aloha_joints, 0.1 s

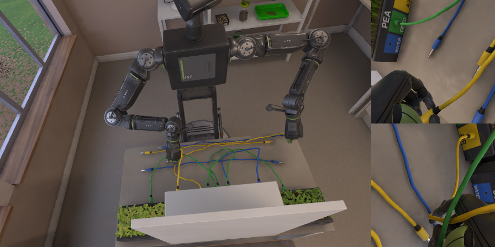R joints 43 43 -75 124 24 -96 46, 366 -182 37, -13 -44 -89, 92 29 -28, 0, tips 18 54 99, 21 79 125, 7 45 63, -10 43 56, -22 42 50. L joints 32 91 -61 123 46 -56 21, 336 444 78, -17 46 -87, -90 29 33, 2, tips 18 -34 106, 19 -56 108, 7 -45 63, -10 -43 56, -22 -42 51. Torso joints 460. Base. Camera 829 -44 1035, -56 -4 -83, 7 99 -10
[0.564, 1.586, -1.061, 2.153, 0.797, -0.981, 0.371, 0.02, 0.018, -0.034, 0.106, 0.019, -0.056, 0.108, 0.007, -0.045, 0.063, -0.010, -0.043, 0.056, -0.022, -0.042, 0.051, 0.759, 0.746, -1.310, 2.162, 0.416, -1.676, 0.795, 0.00, 0.018, 0.054, 0.099, 0.021, 0.079, 0.125, 0.007, 0.045, 0.063, -0.010, 0.043, 0.056, -0.022, 0.042, 0.050, 0.460, 0.000, 0.000, 0.000]

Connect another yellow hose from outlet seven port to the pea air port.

[0.565, 1.586, -1.060, 2.151, 0.799, -0.981, 0.369, 0.00, 0.020, -0.049, 0.100, 0.023, -0.038, 0.093, 0.007, -0.045, 0.063, -0.011, -0.042, 0.056, -0.022, -0.042, 0.051, 0.783, 0.790, -1.275, 2.170, 0.424, -1.617, 0.791, 0.00, 0.018, 0.055, 0.098, 0.021, 0.080, 0.125, 0.007, 0.045, 0.063, -0.010, 0.043, 0.056, -0.022, 0.042, 0.050, 0.460, 0.000, 0.000, 0.000]
